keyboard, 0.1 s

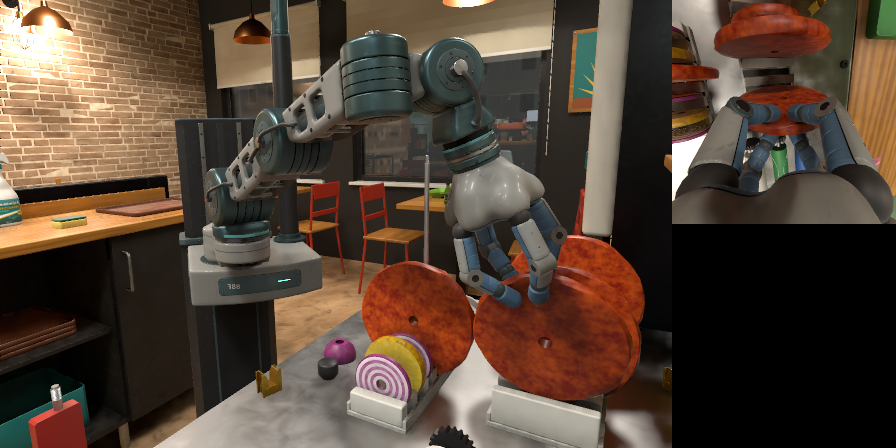R 221 177 507, 39 92 -3, 15 -9 -98, 20, tips 0 -19 156, 19 0 156, 0 20 156, -20 0 156. Base. Camera 382, 0 19 98, 100 3 0

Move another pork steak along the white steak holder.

> d3 f1 w4 k2 j1 x15
